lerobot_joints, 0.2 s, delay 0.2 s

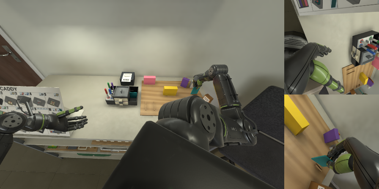R joints -50 30 87 96 54 -75 -17, 11 -730 123, -19 -9 -98, 68 -73 -7, 0, tips 15 40 124, 24 53 125, 6 54 125, -10 42 56, -22 41 51. L joints 63 10 -65 74 92 -72 110, 463 -144 183, -43 -88 -20, -28 -8 96, 96, tips 15 12 123, 21 -106 124, 4 -106 125, -13 -107 122, -28 -104 102. Torso joints 452. Base. Head -58 47. Camera 63 -71 621, 36 -58 -73, -85 -53 0
{"right_j1.pos": -50.0, "right_j2.pos": 30.0, "right_j3.pos": 86.7, "right_j4.pos": 95.7, "right_j5.pos": 53.6, "right_j6.pos": -74.5, "right_j7.pos": -16.7, "right_grip.pos": 0, "right_thumb_x.pos": 14.7, "right_thumb_y.pos": 40.1, "right_thumb_z.pos": 123.9, "right_index_x.pos": 24.3, "right_index_y.pos": 53.1, "right_index_z.pos": 125.2, "right_middle_x.pos": 5.9, "right_middle_y.pos": 54.2, "right_middle_z.pos": 124.8, "right_ring_x.pos": -10.0, "right_ring_y.pos": 42.4, "right_ring_z.pos": 55.8, "right_little_x.pos": -21.7, "right_little_y.pos": 41.5, "right_little_z.pos": 50.9, "left_j1.pos": 63.4, "left_j2.pos": 10.1, "left_j3.pos": -64.7, "left_j4.pos": 74.1, "left_j5.pos": 92.0, "left_j6.pos": -72.4, "left_j7.pos": 109.7, "left_grip.pos": 100, "left_thumb_x.pos": 15.0, "left_thumb_y.pos": 12.0, "left_thumb_z.pos": 123.1, "left_index_x.pos": 21.1, "left_index_y.pos": -105.7, "left_index_z.pos": 124.2, "left_middle_x.pos": 4.0, "left_middle_y.pos": -106.2, "left_middle_z.pos": 125.3, "left_ring_x.pos": -12.6, "left_ring_y.pos": -106.9, "left_ring_z.pos": 121.5, "left_little_x.pos": -28.2, "left_little_y.pos": -104.4, "left_little_z.pos": 102.2, "t1.pos": 452.0, "forward.pos": 0.0, "left.pos": 0.0, "turn_left.pos": 0.0, "pan.pos": -58.0, "tilt.pos": 47.0}

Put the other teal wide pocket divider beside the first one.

{"right_j1.pos": -47.1, "right_j2.pos": 38.3, "right_j3.pos": 87.5, "right_j4.pos": 88.4, "right_j5.pos": 72.8, "right_j6.pos": -88.0, "right_j7.pos": -37.0, "right_grip.pos": 0, "right_thumb_x.pos": 17.8, "right_thumb_y.pos": 60.3, "right_thumb_z.pos": 115.3, "right_index_x.pos": 21.0, "right_index_y.pos": 43.0, "right_index_z.pos": 121.5, "right_middle_x.pos": 5.4, "right_middle_y.pos": 45.6, "right_middle_z.pos": 120.5, "right_ring_x.pos": -10.1, "right_ring_y.pos": 43.0, "right_ring_z.pos": 55.6, "right_little_x.pos": -21.3, "right_little_y.pos": 41.5, "right_little_z.pos": 50.8, "left_j1.pos": 63.4, "left_j2.pos": 10.1, "left_j3.pos": -64.7, "left_j4.pos": 74.1, "left_j5.pos": 92.0, "left_j6.pos": -72.4, "left_j7.pos": 109.6, "left_grip.pos": 100, "left_thumb_x.pos": 15.0, "left_thumb_y.pos": 12.0, "left_thumb_z.pos": 123.1, "left_index_x.pos": 21.1, "left_index_y.pos": -105.6, "left_index_z.pos": 124.2, "left_middle_x.pos": 4.0, "left_middle_y.pos": -106.2, "left_middle_z.pos": 125.3, "left_ring_x.pos": -12.6, "left_ring_y.pos": -106.9, "left_ring_z.pos": 121.5, "left_little_x.pos": -28.1, "left_little_y.pos": -104.4, "left_little_z.pos": 102.2, "t1.pos": 452.4, "forward.pos": 0.1, "left.pos": 0.0, "turn_left.pos": 0.0, "pan.pos": -58.0, "tilt.pos": 47.0}
